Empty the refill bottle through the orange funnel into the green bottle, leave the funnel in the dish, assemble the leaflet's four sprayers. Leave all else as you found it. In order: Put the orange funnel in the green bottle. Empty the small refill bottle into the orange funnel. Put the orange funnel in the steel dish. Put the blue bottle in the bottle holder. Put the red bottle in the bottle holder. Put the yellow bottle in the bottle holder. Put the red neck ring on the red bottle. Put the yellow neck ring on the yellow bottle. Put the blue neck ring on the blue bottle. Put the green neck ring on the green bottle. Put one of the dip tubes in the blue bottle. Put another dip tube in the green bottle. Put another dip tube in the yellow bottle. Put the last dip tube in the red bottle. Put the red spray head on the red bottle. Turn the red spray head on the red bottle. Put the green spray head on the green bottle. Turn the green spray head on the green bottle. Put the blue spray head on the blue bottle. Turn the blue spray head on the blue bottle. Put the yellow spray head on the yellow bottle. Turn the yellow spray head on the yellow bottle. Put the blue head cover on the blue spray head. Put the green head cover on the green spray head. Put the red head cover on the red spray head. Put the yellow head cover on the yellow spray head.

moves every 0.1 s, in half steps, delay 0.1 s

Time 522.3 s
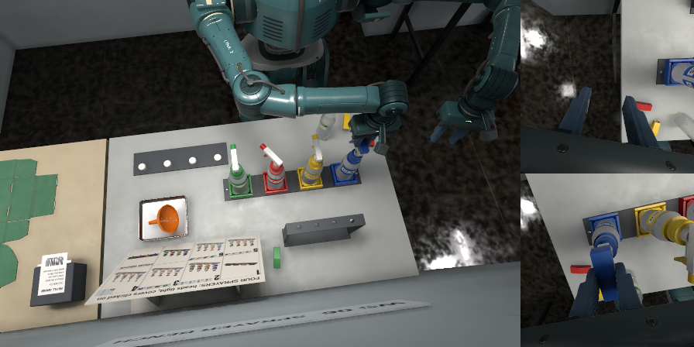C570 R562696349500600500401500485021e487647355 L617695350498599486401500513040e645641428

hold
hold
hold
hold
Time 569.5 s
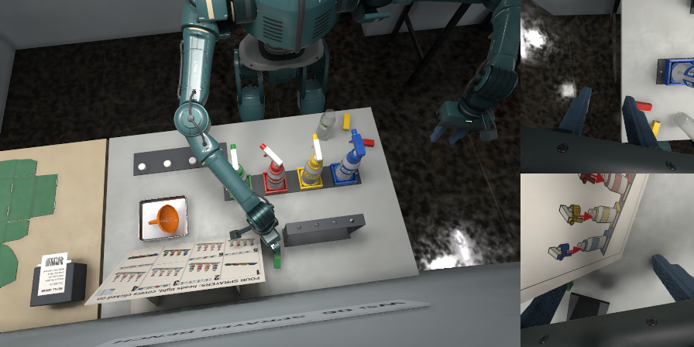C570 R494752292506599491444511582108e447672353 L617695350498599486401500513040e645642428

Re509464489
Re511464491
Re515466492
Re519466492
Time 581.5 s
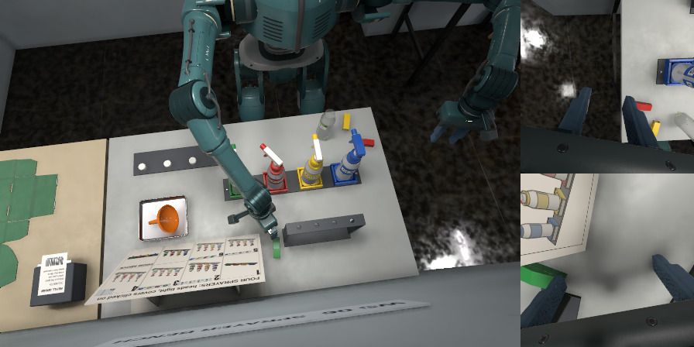C570 R492753303507599490444512582108e454645349 L617695350498599486401500513040e645642428

hold
hold
hold
hold
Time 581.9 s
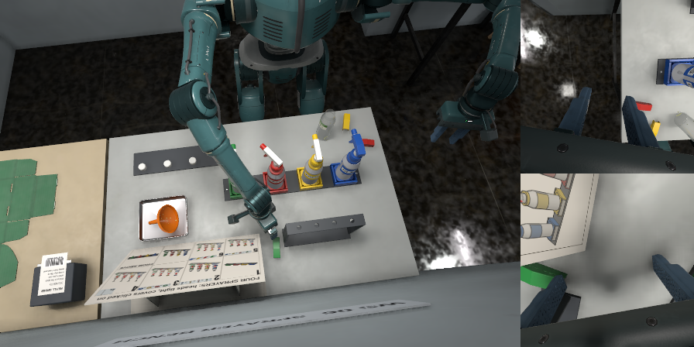C570 R492753303507599490444512582108e454645349 L617695350498599486401500513040e645642428

hold
R500502502e492508499
R502498502
R500494502e488504500
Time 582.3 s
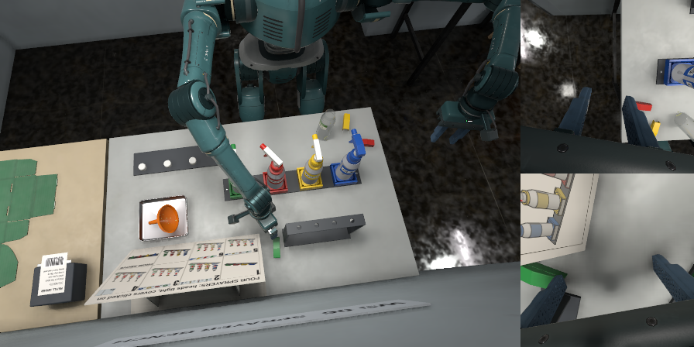C570 R492753303507599490444512582108e453645349 L617694350498599486401500513040e645641428

R502488500
R503484494
R504486488e490504501
R503492480
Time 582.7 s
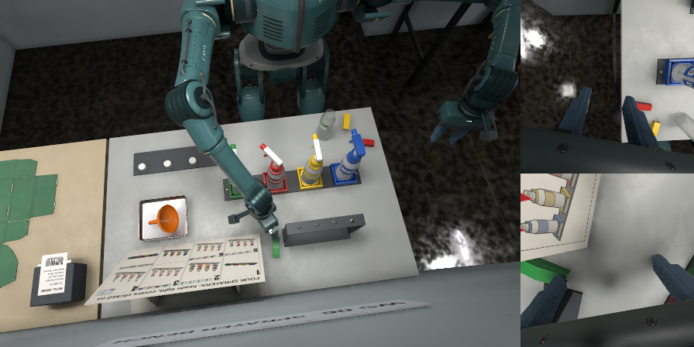C570 R493750303506599491444511582108e452645349 L617695350498599486401500513040e645641428

R501498474
R504498472e500530500
R508498473
R506500471500500500500e508534501
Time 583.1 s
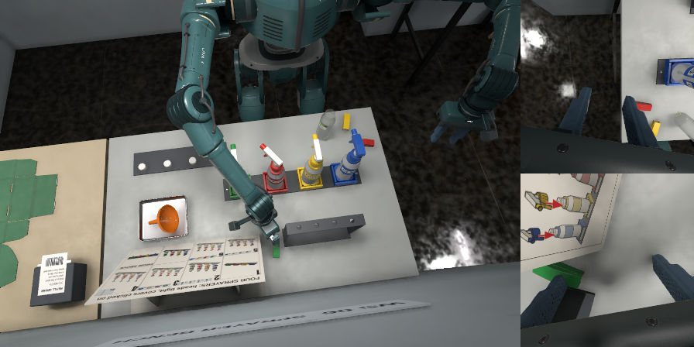C570 R493749297506599491444511582108e451649349 L617695350498599486401500513040e645641428

R508500473
R505502478
R504502484500500500500e510522501
R501504492
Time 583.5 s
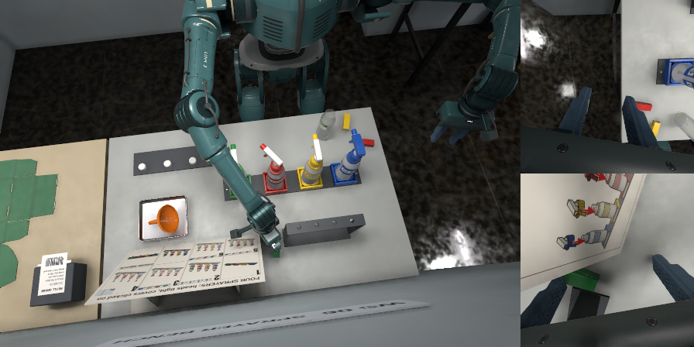C570 R495750292506599492443510582108e454655349 L617695350498599486401500513040e645641428

R501504494
hold
hold
hold
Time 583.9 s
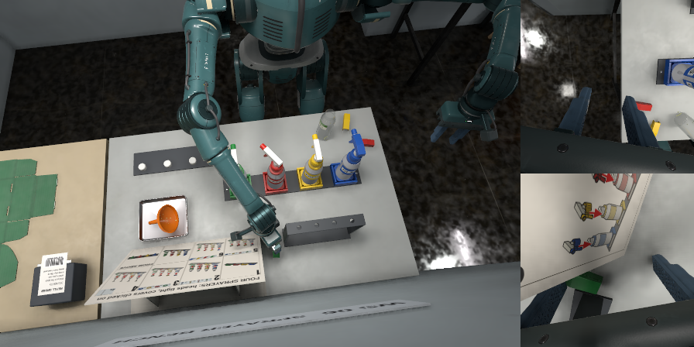C570 R495750291506599492443510582108e455658349 L617695350498599486401500513040e645642428

hold
hold
hold
hold
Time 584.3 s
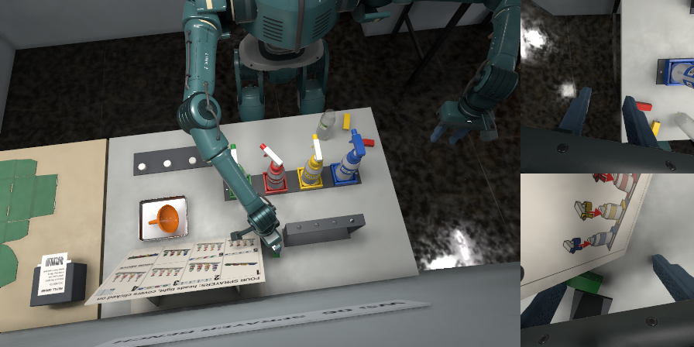C570 R495750291506599492443510582108e454658349 L617695350498599486401500513040e645642428

hold
hold
hold
hold
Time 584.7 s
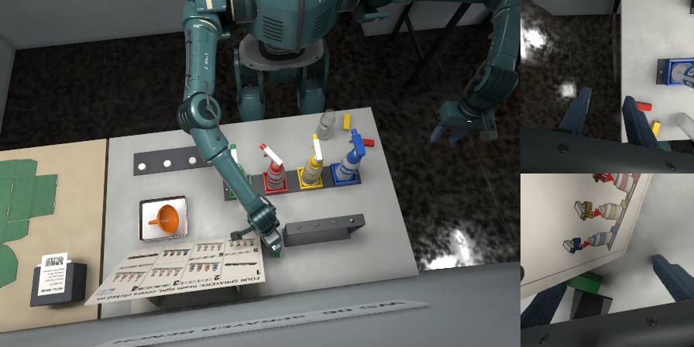C570 R495750291506599492443510582108e454658349 L617695350498599486401500513040e645642428

hold
hold
hold
hold
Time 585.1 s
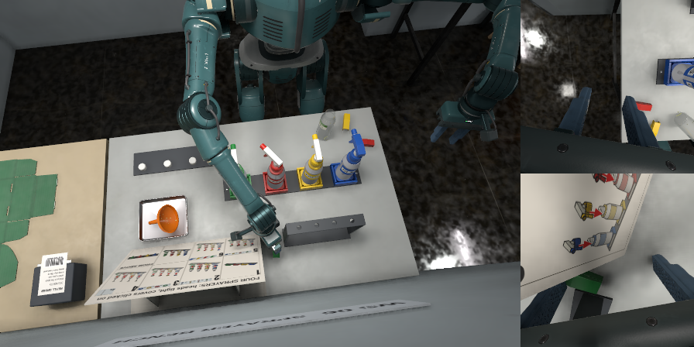C570 R495750291506599492443510582108e454658349 L617695350498599486401500513040e645642428

hold
hold
hold
hold
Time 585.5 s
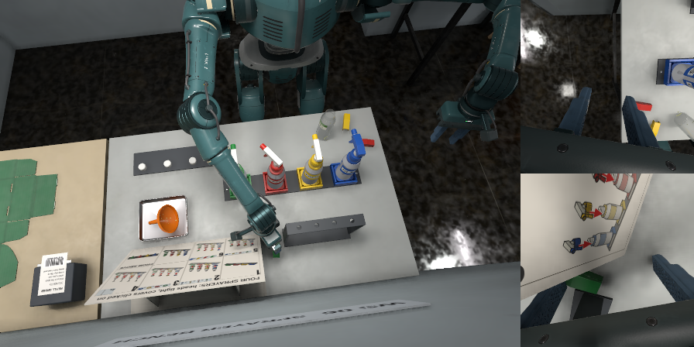C570 R495750291506599492443510582108e454658349 L617695350498599486401500513040e645642428

hold
hold
hold
hold
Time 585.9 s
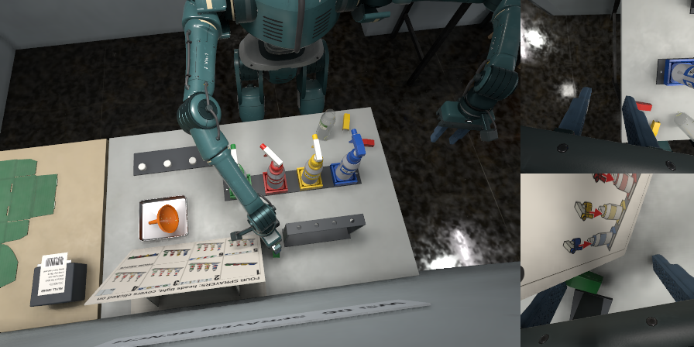C570 R495750291506599492443510582108e454658349 L617695350498599486401500513040e645642428

hold
hold
hold
hold
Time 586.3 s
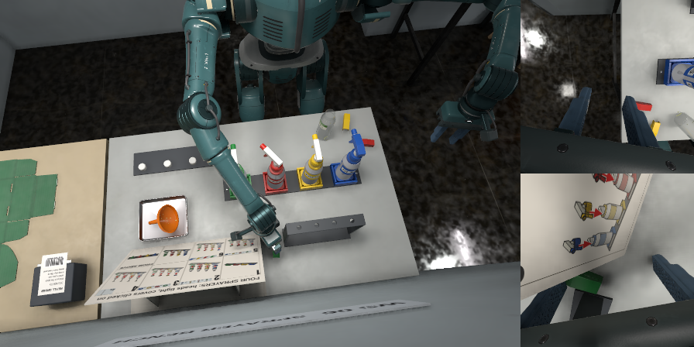C570 R495750291506599492443510582108e454658349 L617695350498599486401500513040e645642428

hold
hold
hold
hold
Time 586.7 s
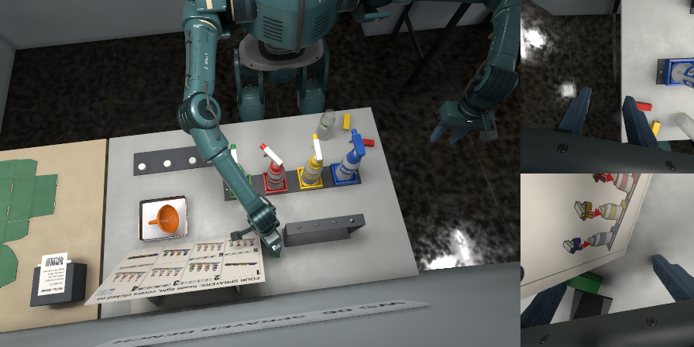C570 R495750291506599492443510582108e454658349 L617695350498599486401500513040e645642428

hold
hold
hold
hold
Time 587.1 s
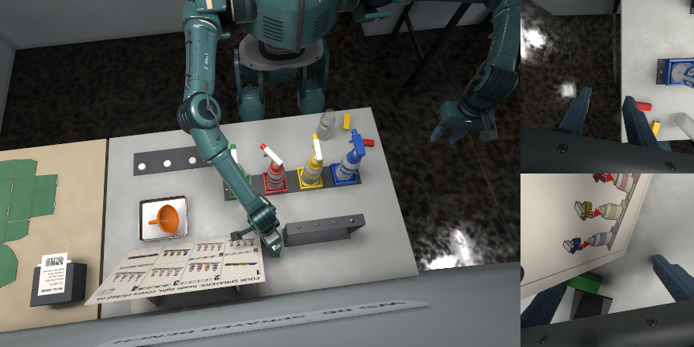C570 R495750291506599492443510582108e454658349 L617695350498599486401500513040e645642428

hold
hold
hold
hold
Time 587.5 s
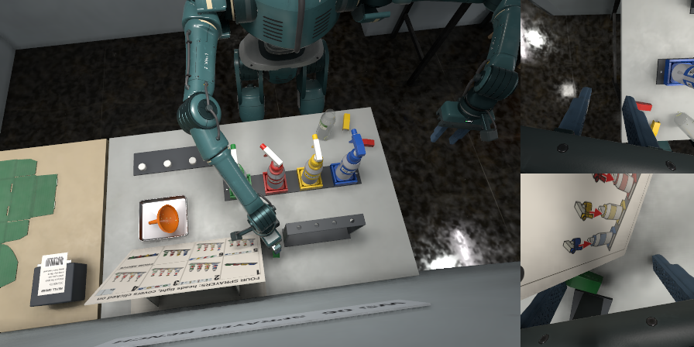C570 R495750291506599492443510582108e454658349 L617695350498599486401500513040e645642428

hold
hold
hold
hold
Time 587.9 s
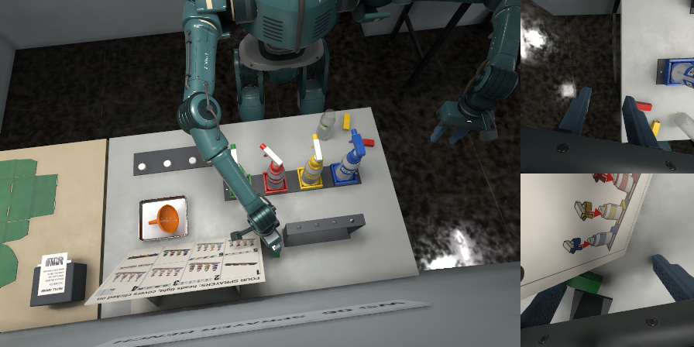C570 R495750291506599492443510582108e454658349 L617695350498599486401500513040e645642428

hold
hold
hold
hold
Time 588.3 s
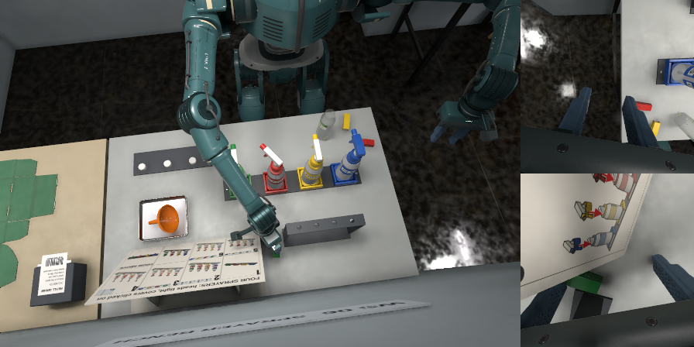C570 R495750291506599492443510582108e454658349 L617695350498599486401500513040e645642428

hold
hold
hold
R498502500
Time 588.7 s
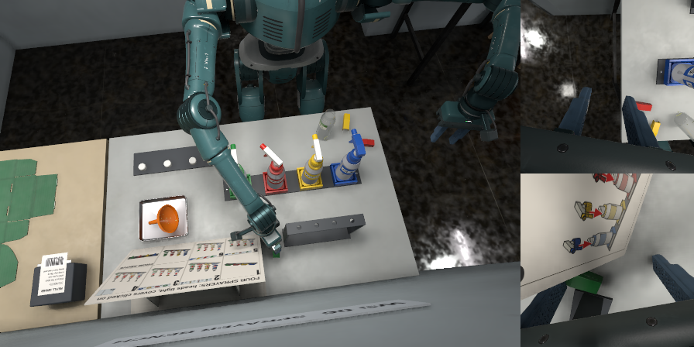C570 R495750291506599492443510582108e454658349 L617695350498599486401500513040e645642428

R496504499
R496506499498500500500
R498506500
R498504500
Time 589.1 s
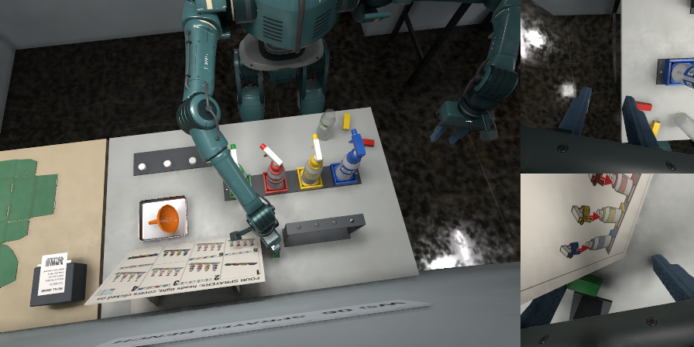C570 R494751291506599491443511582108e454658350 L617695350498599486401500513040e645642428

R500504500
R500506500
R500506500
hold
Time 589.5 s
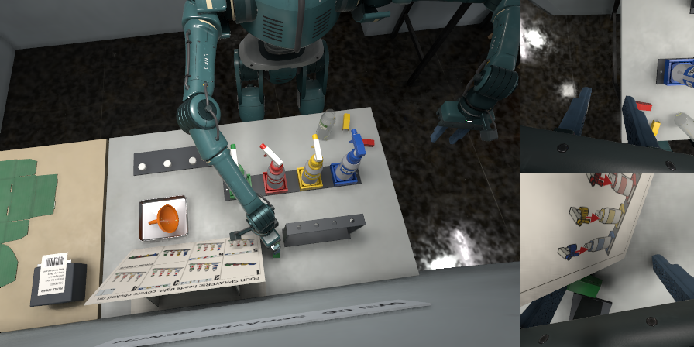C570 R494752291507599490443512582108e454658350 L617695350498599486401500513040e645642428

hold
hold
R499506504
R499506508
